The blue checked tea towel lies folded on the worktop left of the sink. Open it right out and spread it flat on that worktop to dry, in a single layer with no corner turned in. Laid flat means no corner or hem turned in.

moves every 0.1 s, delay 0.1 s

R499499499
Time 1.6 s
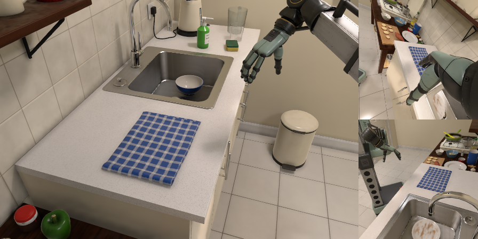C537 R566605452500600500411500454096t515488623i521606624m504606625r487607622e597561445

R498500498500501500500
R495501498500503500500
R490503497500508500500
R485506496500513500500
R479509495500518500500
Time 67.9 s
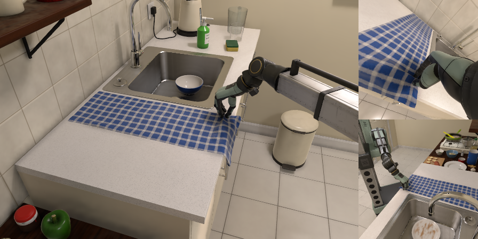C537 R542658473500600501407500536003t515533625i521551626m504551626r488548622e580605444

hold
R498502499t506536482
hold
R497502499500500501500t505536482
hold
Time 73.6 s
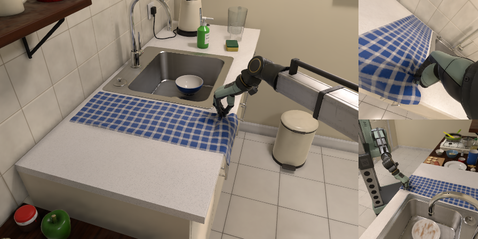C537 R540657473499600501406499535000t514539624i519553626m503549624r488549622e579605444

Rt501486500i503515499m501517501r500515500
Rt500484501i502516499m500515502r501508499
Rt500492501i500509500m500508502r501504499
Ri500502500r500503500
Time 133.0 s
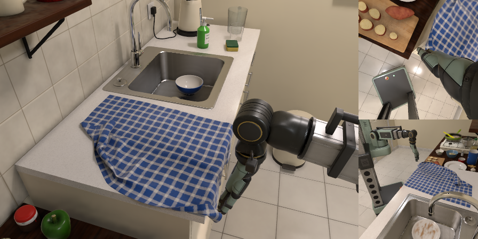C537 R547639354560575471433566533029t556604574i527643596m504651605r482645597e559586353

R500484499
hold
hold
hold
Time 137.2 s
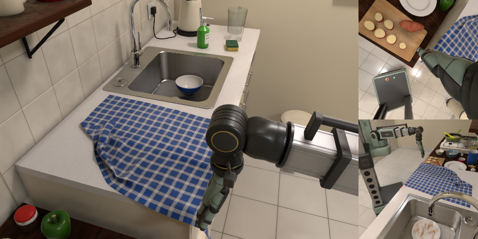C537 R533635343563575479429566524029t556604574i527643596m504651605r482645597e546582344

hold
hold
hold
hold
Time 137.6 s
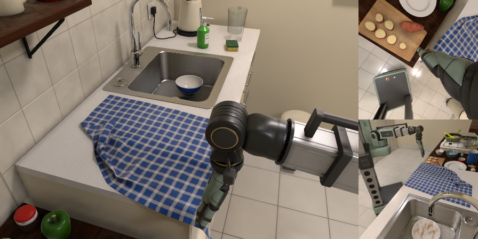C537 R533634343563575479429567524029t556604574i527643596m504651605r482645597e545581344

hold
hold
hold
hold
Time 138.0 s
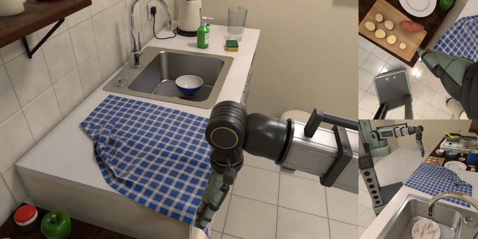C537 R533634343563574479429567524029t556604574i527643596m504651605r482645597e545581344

hold
hold
R494500505500499500500
R487501511500499501500
R475503523501498503500
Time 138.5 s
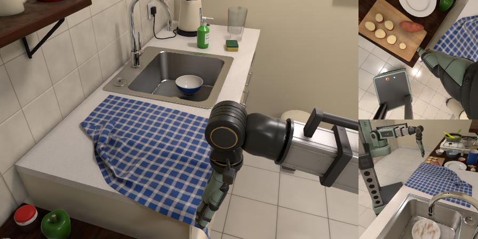C537 R533634344563575479429567524029t556604574i527643596m504651605r482645597e545581344

R464504534501498505500
R455505542502497506500
R450505547502497507500
R448505550503497507500
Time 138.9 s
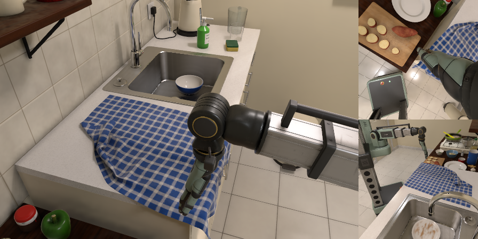C537 R522635354560578481426563523029t556604574i527643596m504651605r482645597e538581351

R447505551503497507500
R447505551503497507500
R446505551502496507500
R447506550502496508500
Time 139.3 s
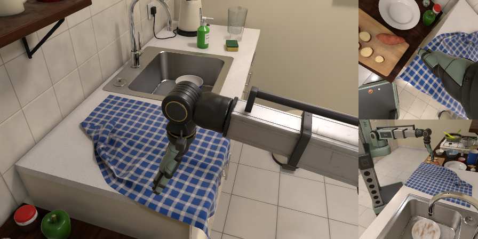C537 R505637369555582485421557522029t556604574i527643596m504651605r482645597e525582364

R447506550502496508500
R447506551502497508500
R447505551502497508500
R447505551502497507500
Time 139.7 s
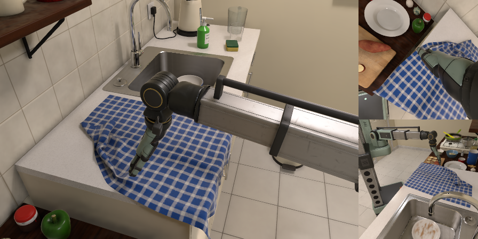C537 R489639385549586488416550519029t556604574i527643596m504651605r482645597e512583377

R447505550502497507500
R447506550502497507500
R448506550502497508500
R454509544502497507500
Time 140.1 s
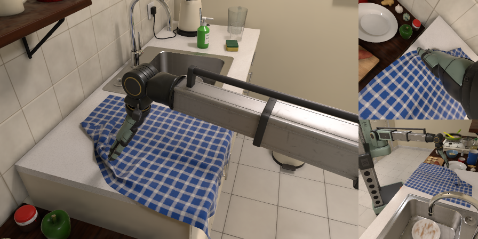C537 R472641401543590491412544517029t556604574i527643596m504651605r482645597e499584391

R462513536502498506500
R474518524
R485523514
R493526506
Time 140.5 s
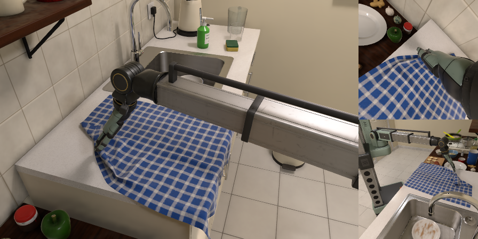C537 R460645412538592493409538516029t556604574i527643596m504651605r482645597e489588402

R498527501
R499522500
R500516499
R500510499
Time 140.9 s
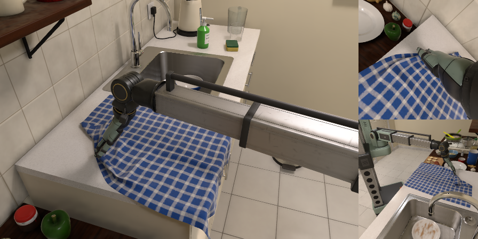C537 R459653413537593494409538516029t556604574i527643596m504652605r482645597e488595403

Rm500503496
Rm500502497
Rm500502497
Rm500502496
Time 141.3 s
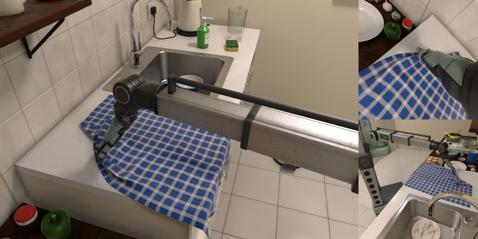C537 R459654413536593494408536516030t556604574i527643596m504653602r482645597e489597403

Rm500502496
R499502499m500502496
R495502496m500502495
R490501493m500503494
R482501487499501498500m500503493
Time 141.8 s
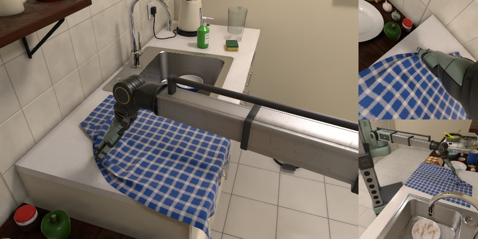C537 R459655412536593494408536516031t556604574i527643596m504655600r482645597e489597402

R474501481m501504492
R469500476499503499500
R467499471500503499500m501501497
R471499466500504500500m500498504
